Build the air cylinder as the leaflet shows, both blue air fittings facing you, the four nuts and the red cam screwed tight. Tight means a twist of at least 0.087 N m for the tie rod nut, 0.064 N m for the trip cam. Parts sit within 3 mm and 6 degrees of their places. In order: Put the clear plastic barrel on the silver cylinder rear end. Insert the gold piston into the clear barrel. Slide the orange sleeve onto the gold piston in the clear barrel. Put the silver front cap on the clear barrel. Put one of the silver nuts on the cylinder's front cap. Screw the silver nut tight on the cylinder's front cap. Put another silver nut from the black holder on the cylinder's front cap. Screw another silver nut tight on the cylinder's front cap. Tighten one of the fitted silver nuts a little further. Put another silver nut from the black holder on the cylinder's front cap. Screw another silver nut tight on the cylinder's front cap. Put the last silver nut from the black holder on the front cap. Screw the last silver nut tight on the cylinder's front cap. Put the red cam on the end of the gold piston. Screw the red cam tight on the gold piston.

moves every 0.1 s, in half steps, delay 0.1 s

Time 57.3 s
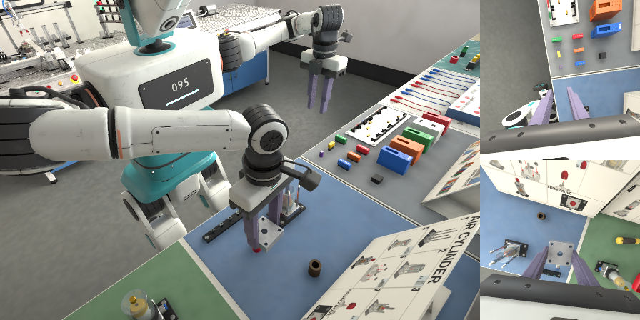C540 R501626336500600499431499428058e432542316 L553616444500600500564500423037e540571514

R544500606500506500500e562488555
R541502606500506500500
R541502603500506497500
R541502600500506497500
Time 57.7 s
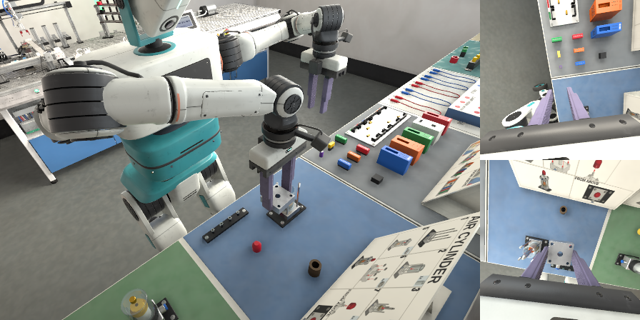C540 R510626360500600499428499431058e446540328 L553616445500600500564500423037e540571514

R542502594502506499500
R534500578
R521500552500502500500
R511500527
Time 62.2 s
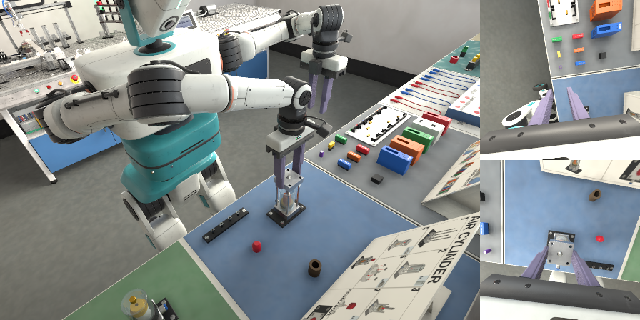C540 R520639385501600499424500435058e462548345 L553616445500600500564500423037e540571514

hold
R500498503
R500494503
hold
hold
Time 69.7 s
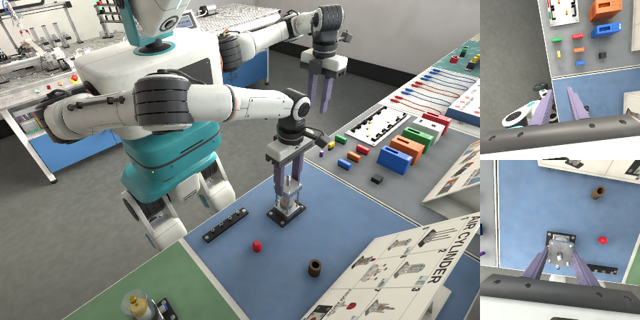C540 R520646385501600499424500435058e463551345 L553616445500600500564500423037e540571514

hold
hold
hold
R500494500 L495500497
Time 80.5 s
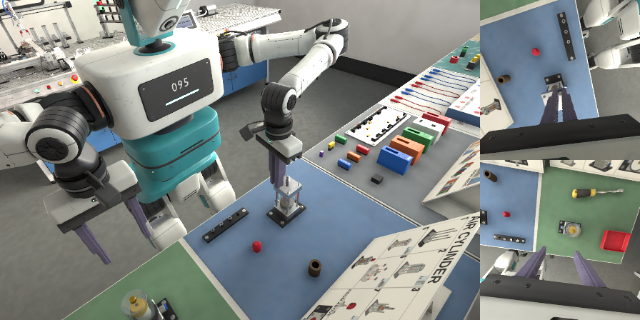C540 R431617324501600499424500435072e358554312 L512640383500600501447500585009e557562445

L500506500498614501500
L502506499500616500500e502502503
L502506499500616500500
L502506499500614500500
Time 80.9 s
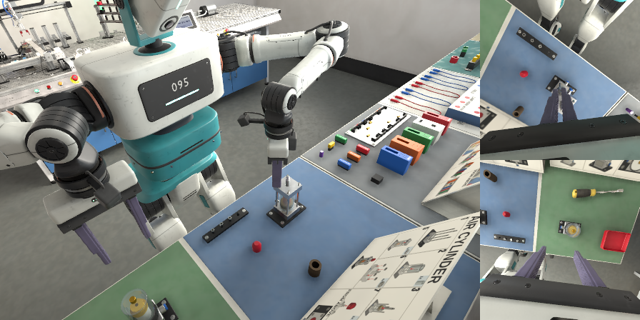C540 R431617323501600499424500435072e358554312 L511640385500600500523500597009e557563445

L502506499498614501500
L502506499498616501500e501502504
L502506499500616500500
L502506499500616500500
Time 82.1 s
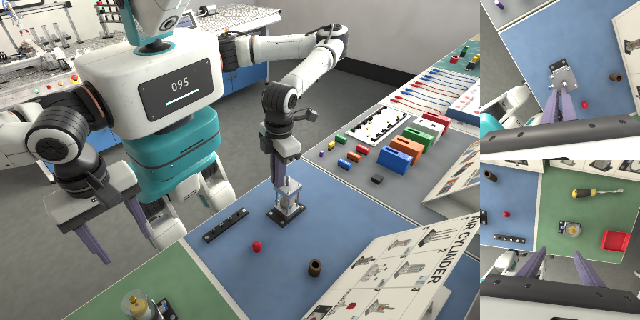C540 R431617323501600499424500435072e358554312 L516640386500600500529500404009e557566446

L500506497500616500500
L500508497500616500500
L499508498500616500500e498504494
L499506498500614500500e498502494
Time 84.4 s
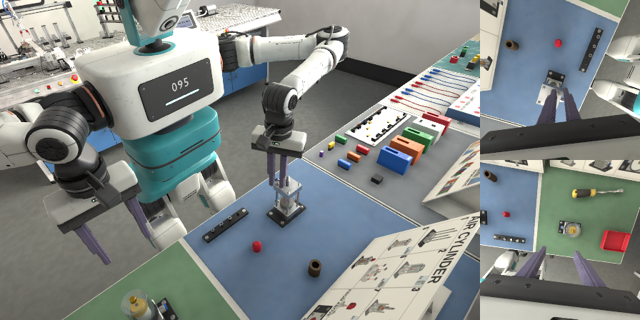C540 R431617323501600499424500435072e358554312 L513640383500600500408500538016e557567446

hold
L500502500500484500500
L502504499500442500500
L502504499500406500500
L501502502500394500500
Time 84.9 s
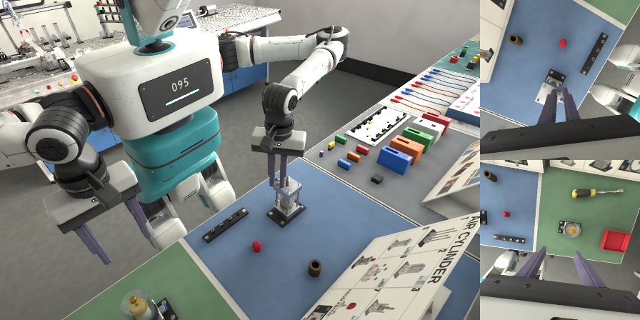C540 R431617323501600499424500435072e358554312 L514641383500600500402500519016e557567446

L501500502500394500500e500494503
L500500500500392500500
L500498500500392500500
L500498500500392500500
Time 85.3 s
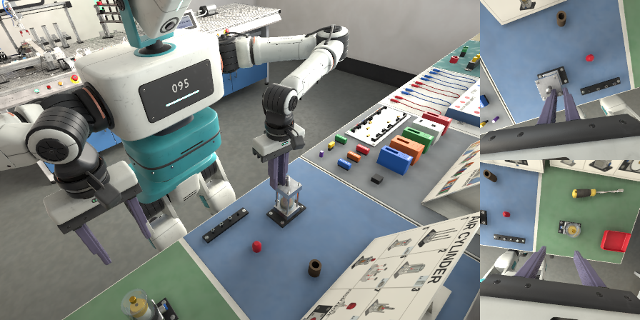C540 R431617323501600499424500435072e358555312 L515641384500600500419500442016e557567446

L500500500500392500500e500492500
L500500500500392500500
L500500500500392500500
L500500500500392500500
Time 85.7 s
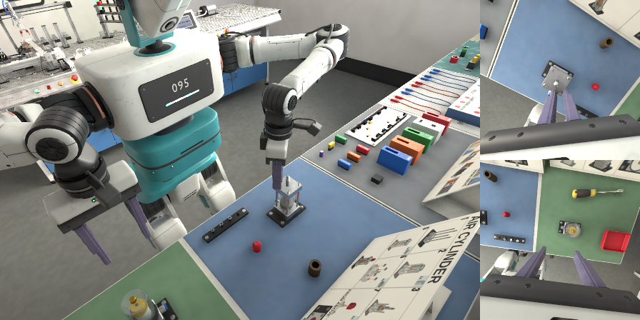C540 R431617323501600499424500435072e358554312 L516641385500600500488500401016e557566446

L500500500498394501500
L498502501498394501500e501494504
L498502501500392500500
L500500500500392500500
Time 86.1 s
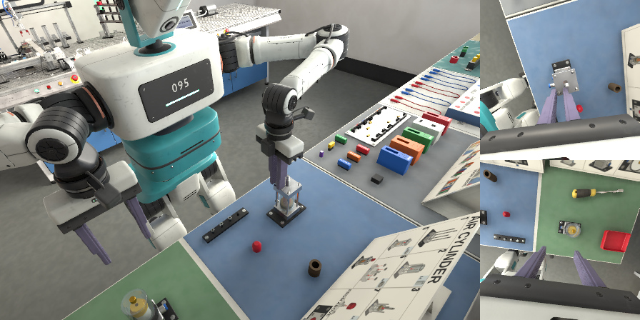C540 R431617323501600499424500435072e358554312 L515641387500600500564500423016e557565446

L500500500500392500500
L500498500500392500500
L498498501500392500500e499492498
L500500500500392500500
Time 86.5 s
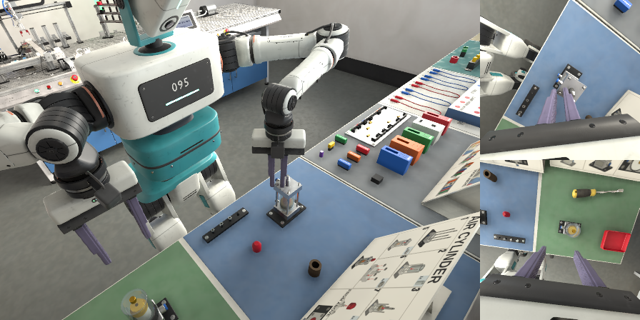C540 R431617323501600499424500435072e358554312 L513641387500600500600500495016e557565446

L500500500500392500500
L500498500500392500500e499494498
L500498500500394500500
L502500499500394500500
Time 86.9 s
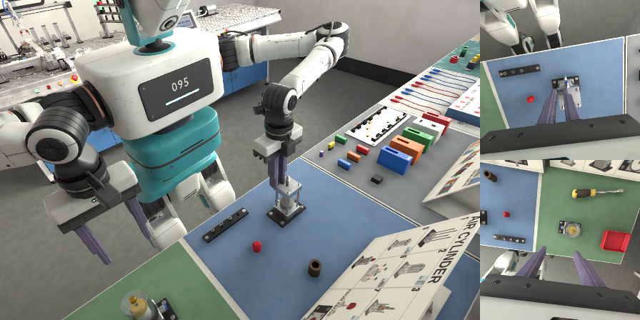C540 R431617323501600499424500435072e358554312 L512641386500600500571500570016e557564445

L502500499500400500500
L503498500500418500500e498492501
L501498502500440500500
L498500501500462500500
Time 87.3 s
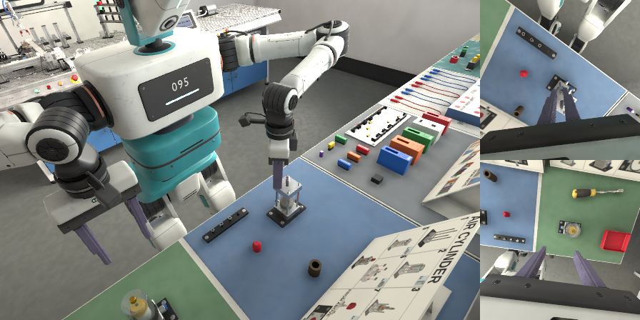C540 R431617323501600499424500435072e358554312 L512640385500600500506500600016e557563446

L500500500500480500500
hold
hold
L500500500500500500484
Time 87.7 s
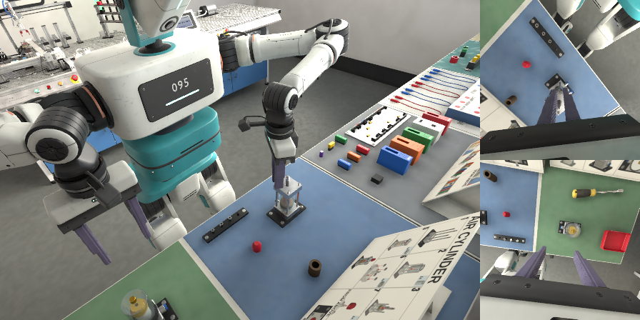C540 R431617323501600499424500435072e358554312 L512640384500600500487500599016e557563446

hold
hold
hold
L500500500500504500500
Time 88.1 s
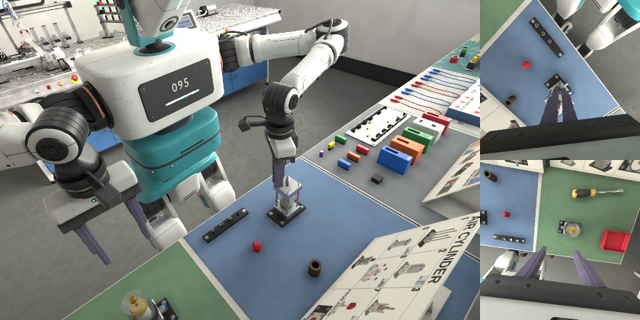C540 R431617323501600499424500435072e358554312 L512640384500600500487500599009e557563446

L500502500500540500500
L499502498500584500500
L500502500500608500500e500498500
L498500501500614500500
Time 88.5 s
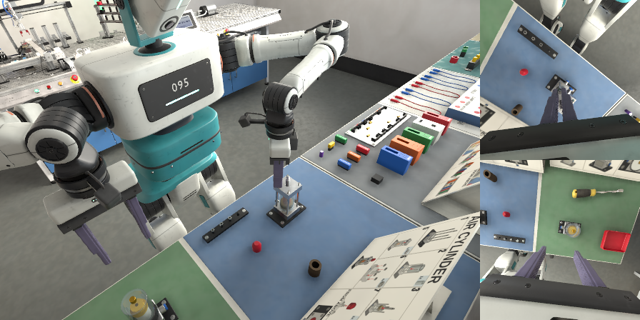C540 R431617323501600499424500435072e358554312 L512640385500600500519500598009e557563446

L498500501500614500500
L500500503500614500500
L500500503500614500500
L500500503502614499500
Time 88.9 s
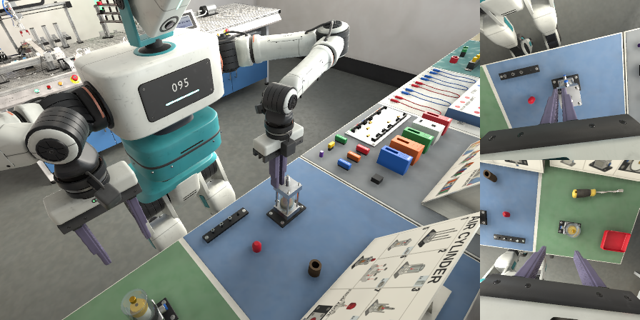C540 R431617323501600499424500435072e358554312 L512640386500600500587500549009e557564446

L500500503502614499500e500498500
L500502503503614500500
L501502504503614500500
L501502504500614500500
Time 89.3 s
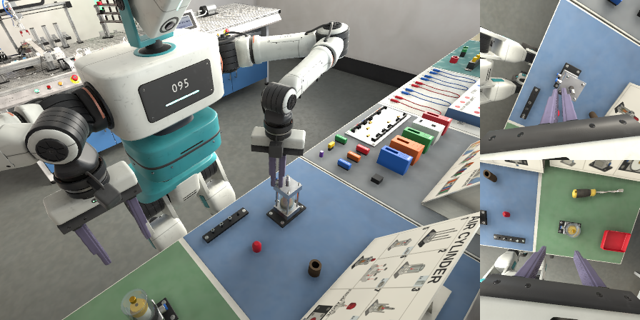C540 R431617323501600499424500435072e358554312 L513640387500600499597500475009e557565446

L502500503500614500500e502498506
L502500503502614499500
L502500503502614499500
L502500503502614499500
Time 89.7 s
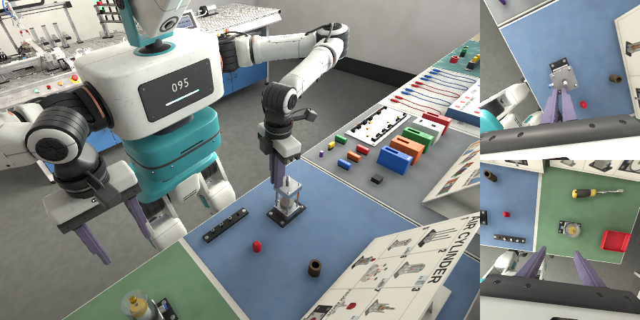C540 R431617323501600499424500435072e358554312 L515640386500600499533500406009e557565446

L502500503502614499500
L502500503500614500500e501498504
L504500502500614500500
L503500500500614497500
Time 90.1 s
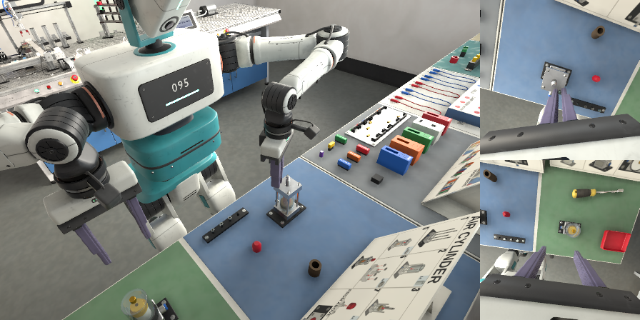C540 R431617323501600499424500435072e358554312 L515640385499600500449499414009e557566446

L503500500500614497500
L502500499500614500500e501496502
L500500500500614500500
L500500500500612500500
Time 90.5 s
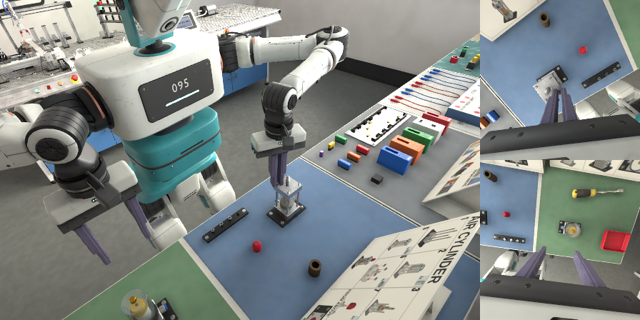C540 R431617323501600499424500435072e358554312 L515640384500600500404500473009e557567446

L500500500500576500500
L499500498500530500500
hold
hold
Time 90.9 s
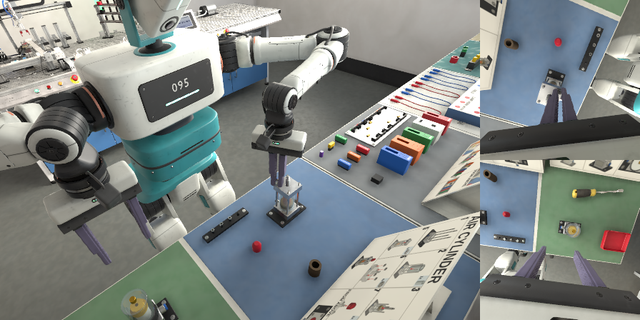C540 R431617323501600499424500435072e358554312 L514641383500600500408500539009e557567446

L497500500500498500515
L497500500498498501507
L497500500498500501500
hold
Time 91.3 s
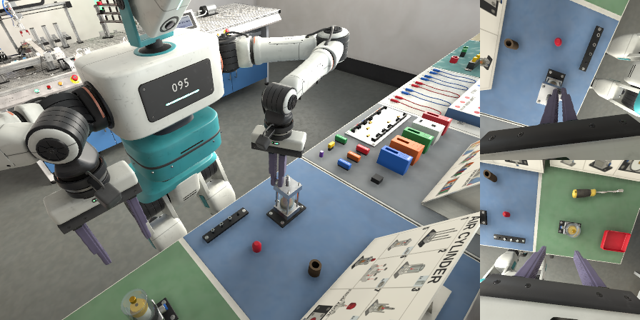C540 R431617323501600499424500435072e358554312 L514641383500600500408500538009e557567446

hold
L500500500
L501500502500482500500
L503500500500440500500
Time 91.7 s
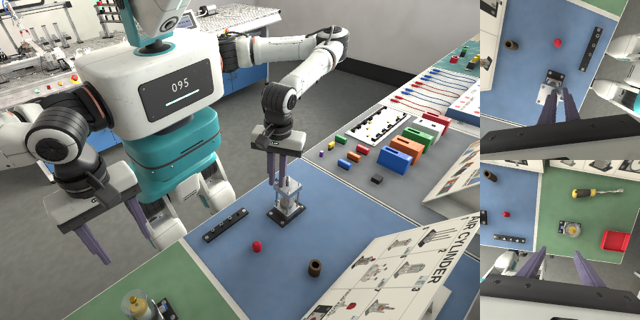C540 R431617323501600499424500435072e358554312 L513640383500600500408500539016e558567446

L502500499500406500500
L502500499500394500500e499492498
L500500500500392500500
L500500500500392500500
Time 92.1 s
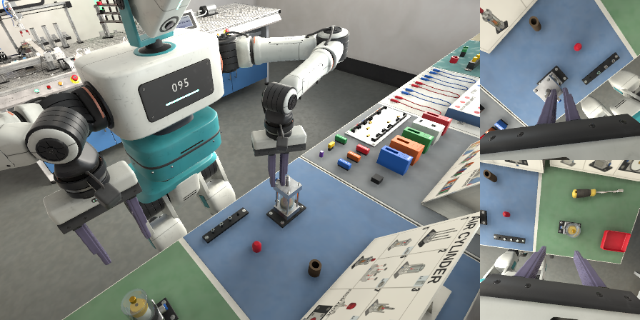C540 R431617323501600499424500435072e358554312 L515641384500600500402500479016e557567446

L500500500500394500500
L500500500500392500500e500494500
L500500500500392500500
L500498500500392500500
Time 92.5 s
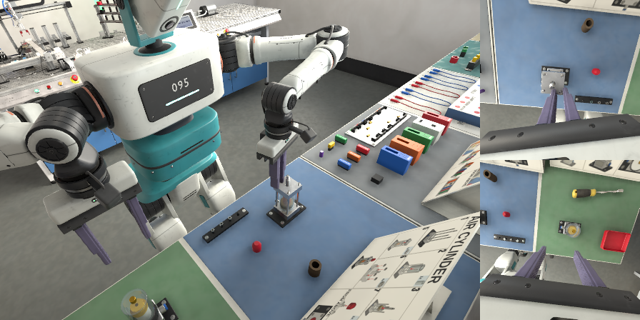C540 R431617323501600499424500435072e358554312 L516640385500600500449500414016e557566446

L500500500498392501500
L500500500498392501500e500494503
L500500500500394500500
L499500498500394500500
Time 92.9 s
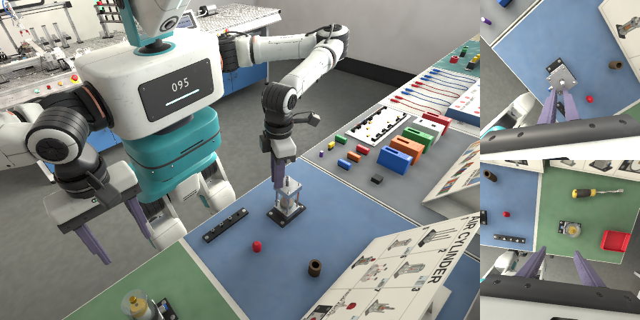C540 R431617323501600499424500435072e358554312 L515640387500600500529500404016e557566446

L500502500500392500500
L500502500500392500500e500496500
L500500500500392500500
L499500498500392500500
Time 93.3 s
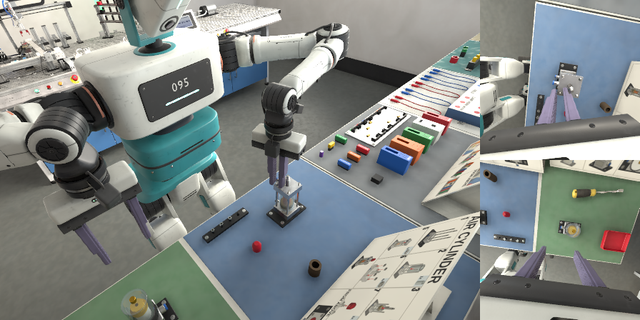C540 R431617323501600499424500435072e358554312 L514641387500600500584500446016e557565446

L499500498500392500500
L500500500500392500500e499494498
L498500501500392500500
L498500501500394500500
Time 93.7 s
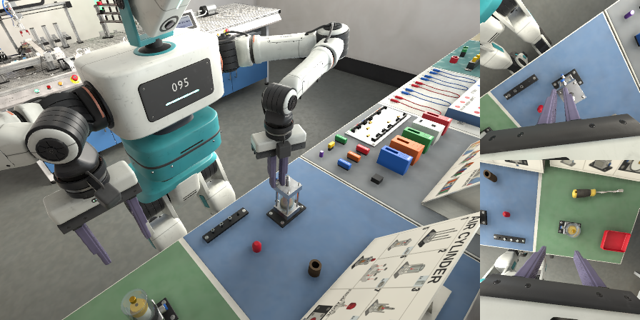C540 R431617323501600499424500435072e358554312 L512641387500600500593500536016e557564445

L500500500500394500500
L501500502500392500500e498490501
L501500502500400500500
L500498500500418500500
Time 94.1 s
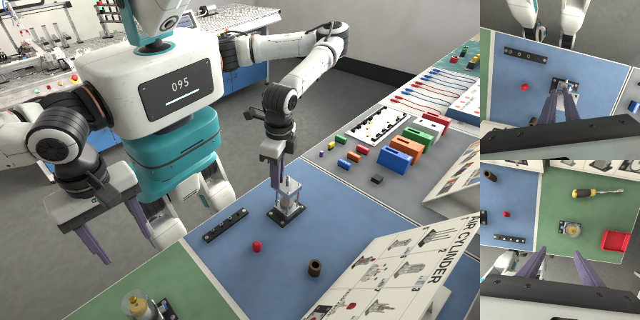C540 R431617323501600499424500435072e358554312 L512641386500600500538500593016e557563446

L498500501500440500500
L500500500502462499500
L500500500502480499500
L500500500500492500500
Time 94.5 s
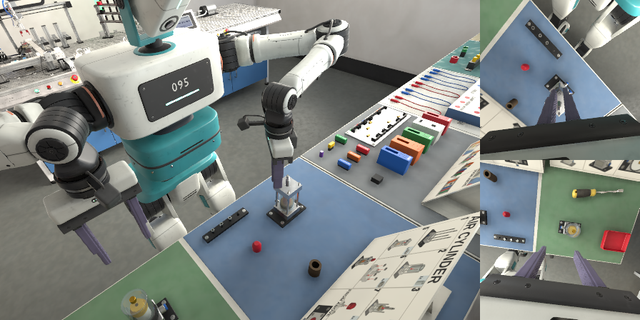C540 R431617323501600499424500435072e358554312 L512641385500600500491500600016e557563446

hold
hold
L500500500500502500484
hold
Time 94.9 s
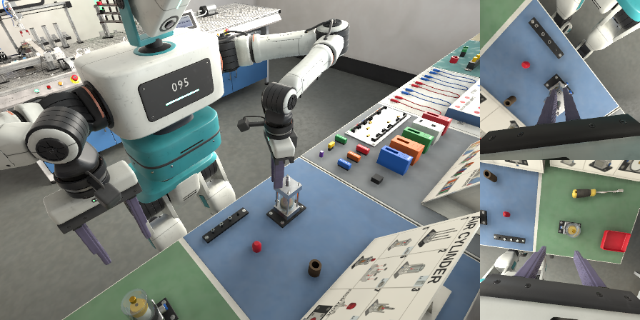C540 R431617323501600499424500435072e358554312 L512641385500600500487500599016e557563446

L500500500500500500500
hold
hold
hold
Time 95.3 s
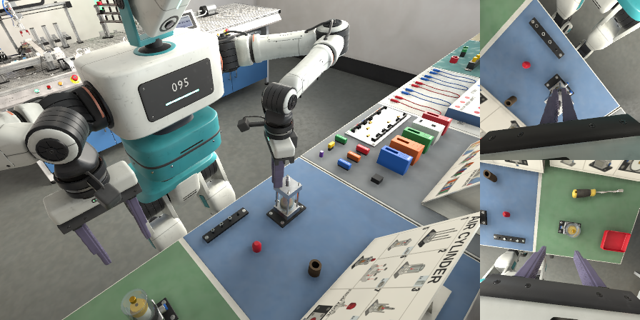C540 R431617323501600499424500435072e358554312 L512640384500600500487500599009e557563446

L500500503500504500500
L500500503500540500500
L498500501500584500500
L498500501502608499500e500500497
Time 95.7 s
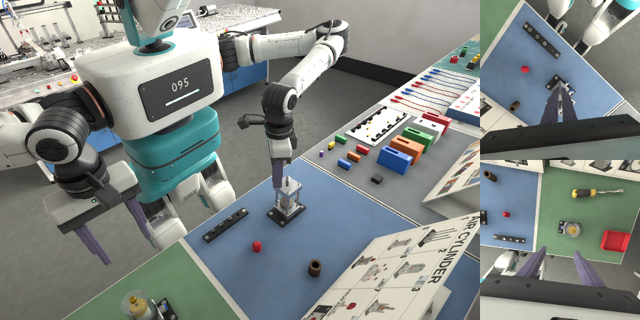C540 R431617323501600499424500435072e358554312 L512640385500600500509500600009e557563446

L500500503502614499500
L500500503500616500500
L500500503501616502500
L500500503501616502500e499502498
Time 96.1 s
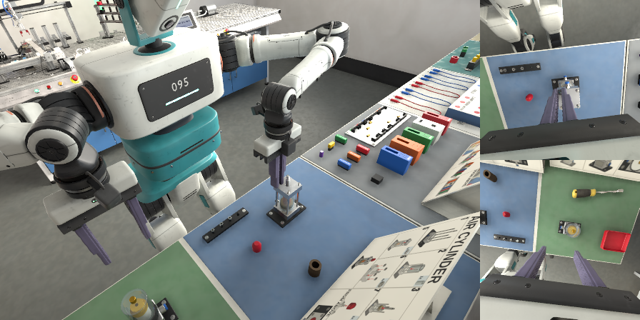C540 R431617323501600499424500435072e358554312 L512641386500600499581500558009e557564446

L500500503500614500500
L498500501500614500500
L498500501502614499500
L498500501502616499500e499500496
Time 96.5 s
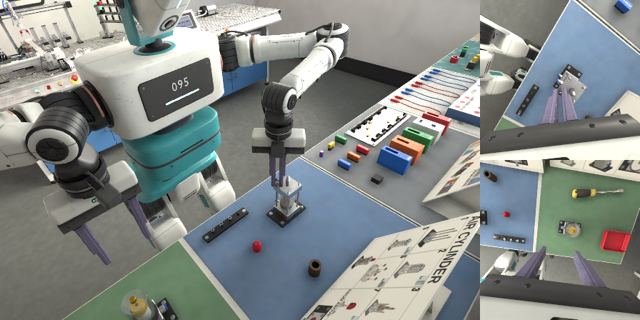C540 R431617323501600499424500435072e358554312 L514641387500600500597500475009e557565446

L498500501501616502500
L498498501501614502500
L498498501500614500500
L497498502500614500500e499500498
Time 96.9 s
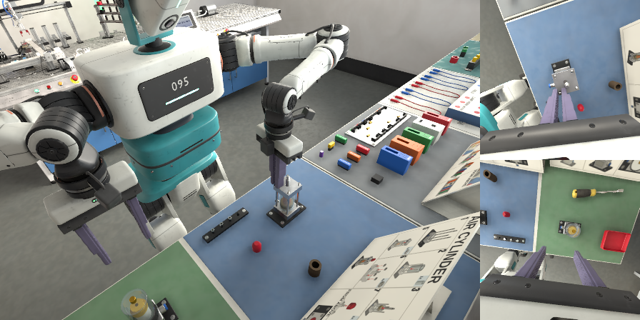C540 R431617323501600499424500435072e358554312 L515641387500600500543500410009e557566446

L497498502500614500500
L498498501501616502500
L500498503503616500500
L500498503502614499500e500498500
